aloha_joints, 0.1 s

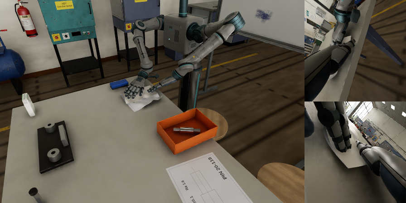R joints 96 -8 55 70 22 42 -95, 618 213 834, 35 12 -93, 79 49 36, 27, tips 55 104 74, 27 141 92, 4 151 96, -18 143 92, -39 120 81. L joints 165 61 -13 116 -39 -18 -51, 486 327 864, 16 12 -98, -68 74 -2, 27, tips 55 -104 74, 27 -140 92, 5 -150 96, -18 -142 92, -39 -120 81. Torso joints 774. Camera 1102 1032 1492, -48 -65 -59, -80 60 -2
[2.886, 1.057, -0.234, 2.032, -0.688, -0.321, -0.892, 0.29, 0.055, -0.104, 0.074, 0.027, -0.140, 0.092, 0.005, -0.150, 0.096, -0.018, -0.142, 0.092, -0.039, -0.120, 0.081, 1.679, -0.147, 0.952, 1.220, 0.386, 0.737, -1.660, 0.29, 0.055, 0.104, 0.074, 0.027, 0.141, 0.092, 0.004, 0.151, 0.096, -0.018, 0.143, 0.092, -0.039, 0.120, 0.081, 0.774]

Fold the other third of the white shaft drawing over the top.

[2.855, 1.032, -0.215, 2.025, -0.687, -0.324, -0.875, 0.26, 0.056, -0.104, 0.075, 0.027, -0.139, 0.094, 0.007, -0.145, 0.101, -0.017, -0.142, 0.092, -0.039, -0.119, 0.082, 1.661, -0.148, 0.954, 1.208, 0.376, 0.735, -1.665, 0.29, 0.055, 0.104, 0.074, 0.027, 0.141, 0.091, 0.005, 0.151, 0.096, -0.018, 0.142, 0.091, -0.040, 0.120, 0.081, 0.773]
